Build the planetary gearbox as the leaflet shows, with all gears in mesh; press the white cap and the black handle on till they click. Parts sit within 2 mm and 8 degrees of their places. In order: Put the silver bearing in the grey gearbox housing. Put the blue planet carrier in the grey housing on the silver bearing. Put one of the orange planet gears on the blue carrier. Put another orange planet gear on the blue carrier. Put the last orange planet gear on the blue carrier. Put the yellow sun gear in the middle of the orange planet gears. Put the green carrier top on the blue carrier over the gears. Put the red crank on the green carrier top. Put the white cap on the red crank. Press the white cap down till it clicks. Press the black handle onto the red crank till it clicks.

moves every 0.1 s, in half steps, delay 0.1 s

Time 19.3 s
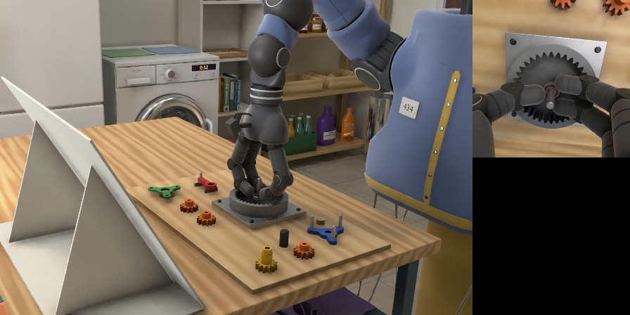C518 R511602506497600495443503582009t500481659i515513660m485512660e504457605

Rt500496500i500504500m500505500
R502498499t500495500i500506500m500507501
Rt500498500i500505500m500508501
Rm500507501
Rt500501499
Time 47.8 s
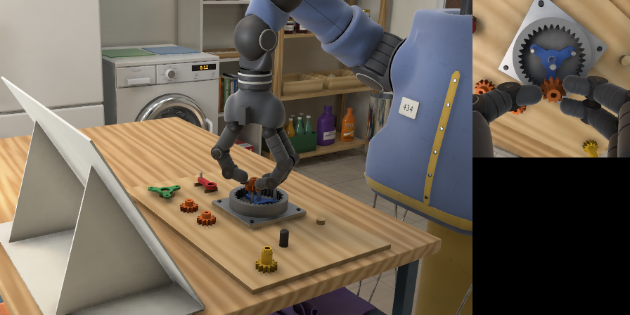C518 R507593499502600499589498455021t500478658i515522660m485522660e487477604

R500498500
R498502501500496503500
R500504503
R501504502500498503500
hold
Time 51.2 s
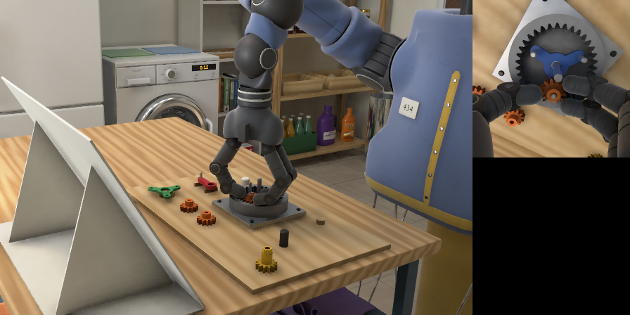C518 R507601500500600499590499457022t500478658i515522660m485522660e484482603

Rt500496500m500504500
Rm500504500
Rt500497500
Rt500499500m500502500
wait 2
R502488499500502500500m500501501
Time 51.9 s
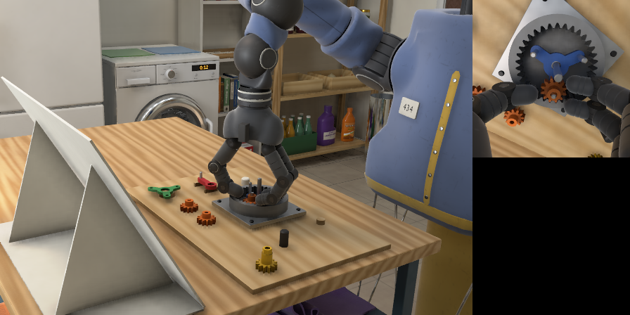C518 R507601500500600499590499457031t500473658i515526660m485527660e484482603

R500476497500508500500t500498500i500502500m500502501
R488462501500528500500t500496500i500504500m500503500
R474450504500552500500
R457454509500570500500e508480521
R445468512503582500500e516470518
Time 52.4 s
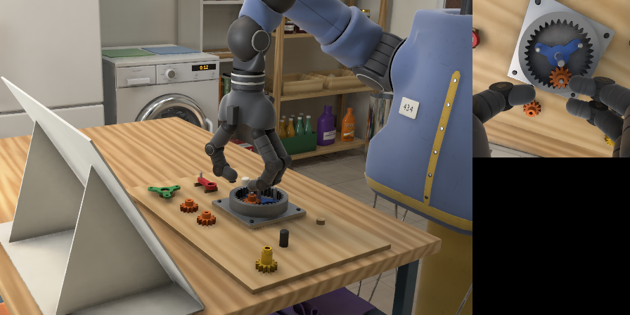C518 R502593500500600498575499434037t500470658i515530660m485530660e484480606

R441480513503586500500e500494514
R438492513501588502500e489510515
R435500512500588500500e496500515
R435504512500586500500e494504512
R448514510501574502500e483524507
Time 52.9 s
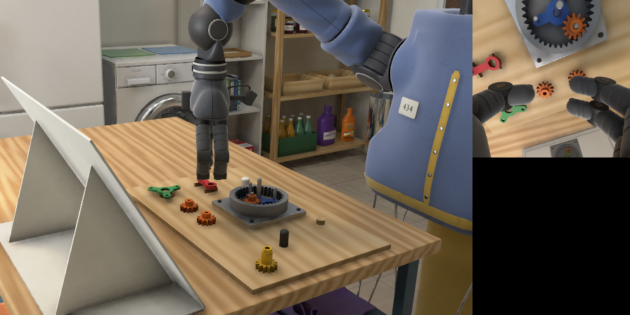C518 R485590504500600500505500400038t500469658i515530660m485530660e485477611

R464530508501558502500e475538503
R482534503500536500500e478534501
R496526501500516500500
R504512499500504503500
R506504498
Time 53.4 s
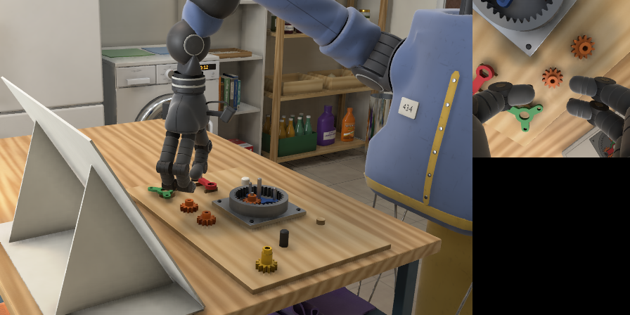C518 R478598505500600500467500406038t500469658i515530660m485530660e481483612

hold
R503498500500500500500
hold
hold
R502504499
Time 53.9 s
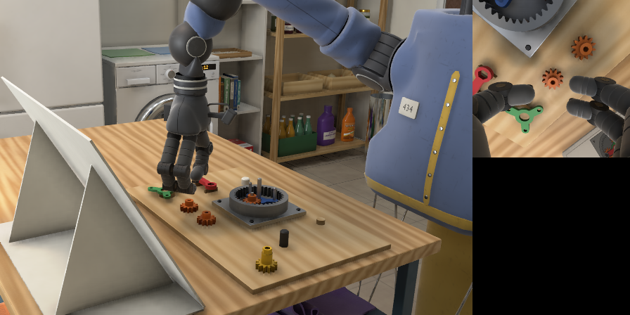C518 R478598506500600500467500406038t500469658i515530660m485530660e481483612

R499512498
R499522498
R500526497
R503526500
R504522502
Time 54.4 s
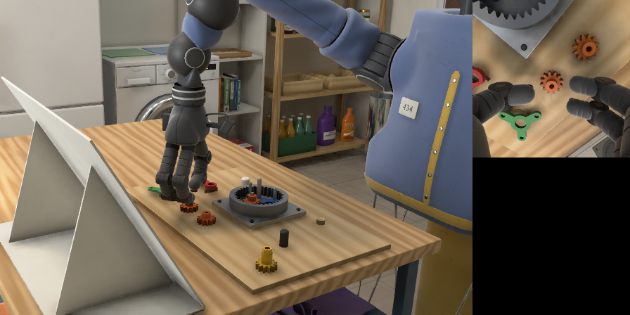C518 R478603505500600500467500406038t500469658i515530660m485530660e479486611

R503516500
R503512498t500506500i500495499m500496500
R502506496t500507500i500488499m500488500
R502504499t500509500i500488500
Rt500501500i500501500m500501500
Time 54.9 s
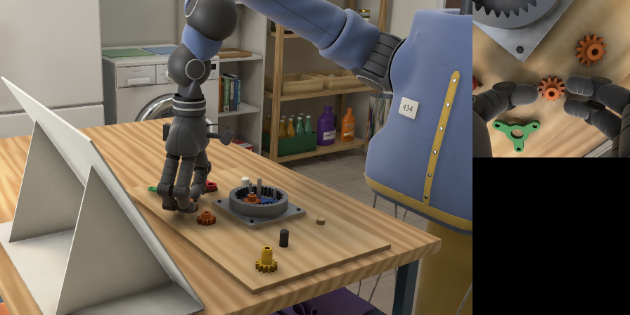C518 R478607505500600500467500406026t500474658i515523660m485524660e478489610

Rt500502499i500501499m500501499
Rt500503499i500501499
Rt500504499i500498499m500498499
Rt500501501i500498501m500497501
Rt500499501i500501501m500496501
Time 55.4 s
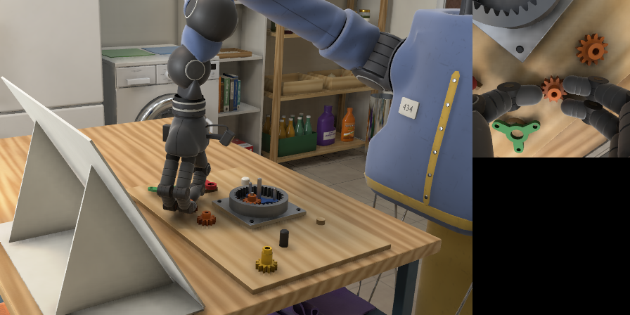C518 R478608505500600500467500406022t500478658i515522659m485523660e478490611

Rt500501500i500499500m500499500
Rt500503498i500499499
Ri500498499
Rt500504498i500497499m500498499
R503496498
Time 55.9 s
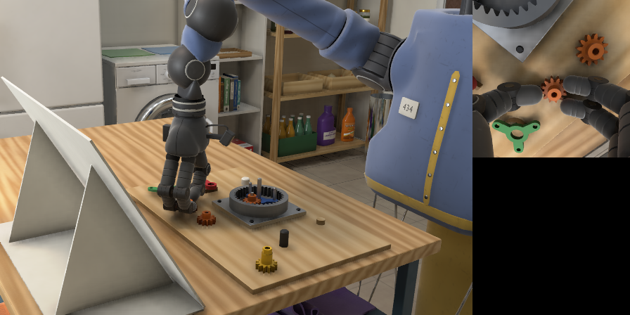C518 R478608505500600500467500406022t500478658i515523660m485522660e478490611

R503488498
R504478499e507488500
R506460498500496500500e513476501
R510442497500492500500e517470503
R523424498500486500500e522460506
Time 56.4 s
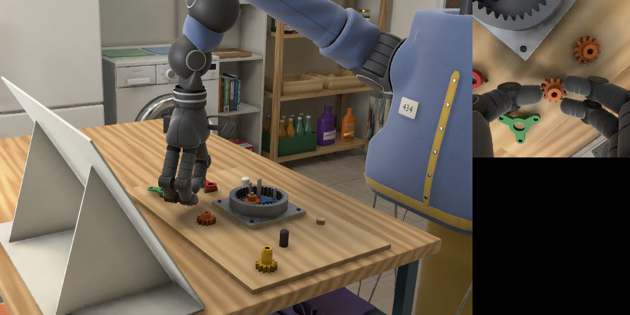C518 R478602505500600500469500405022t500478658i515523660m485522660e479486611

R542416500500480500500e529454509
R573426502500474500500e529456509
R597450504500472500500e522466506
R608474506500470500500e516476501
R612490506500470500500e512484496
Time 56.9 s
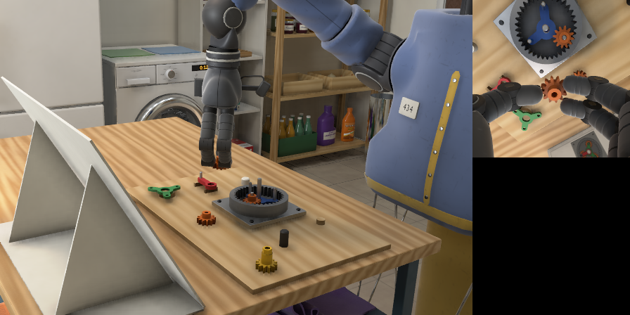C518 R498584506499600499493499400021t500478658i515523660m485522660e487473614

R604502504499474498500e507494490
R590510502499480498500e502500486
R563528502500486497500e494512482
R537540500500490497500
R517538500
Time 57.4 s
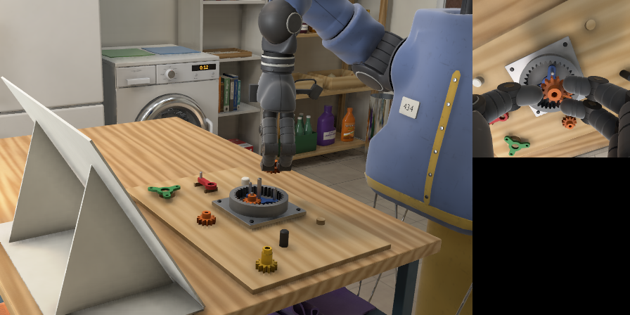C518 R517588507499600498509498400021t500478658i515523660m485522660e489472611

R507526500
hold
hold
R504498499
hold
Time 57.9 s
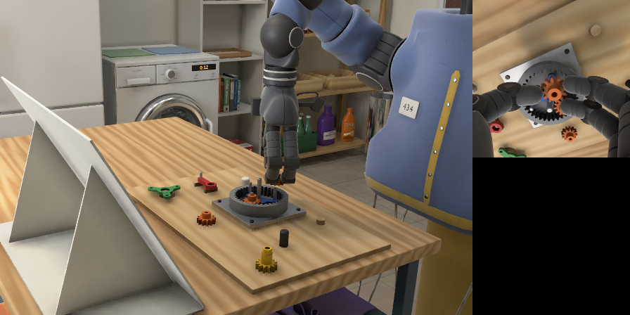C518 R518593507500600498510498401021t500478658i515523660m485522660e487475609

R502498499
hold
hold
R502496499
hold
R502498499
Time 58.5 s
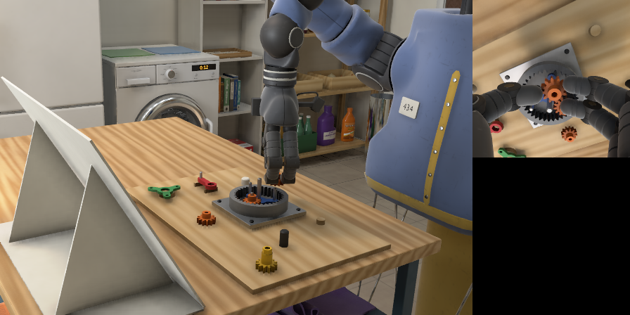C518 R518593507500600498510498401021t500478658i515523660m485522660e487475609

hold
hold
R503500500500498500500
R501504504499496496500
R501506504499496496500
R501506502t500503499m500497498
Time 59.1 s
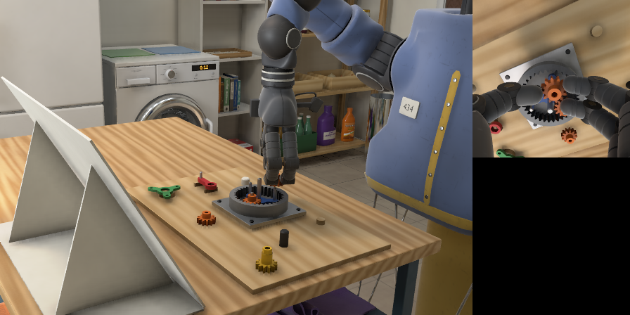C518 R518594507502600498512497401021t500478658i515523660m485522660e486476610

R504504499
R504502499
R502502499
R502502499
R502502499
